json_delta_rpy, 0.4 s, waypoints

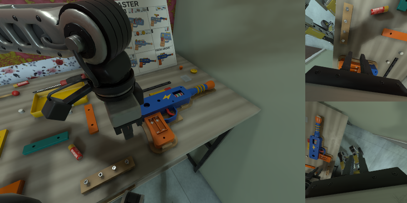R 322 -269 287, 0 0 -100, -26 -97 0, 15. L 266 113 75, 0 0 -100, 77 63 0, 24. Base. Head 12 45. Camera 119 17 329, 69 15 -71, 21 -98 0

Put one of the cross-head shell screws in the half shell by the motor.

{"right": {"position": {"x": 0.3, "y": -0.3, "z": -0.3}}, "left": {"position": {"x": -7.9, "y": 3.4, "z": 0.0}, "grip": 0.18}}
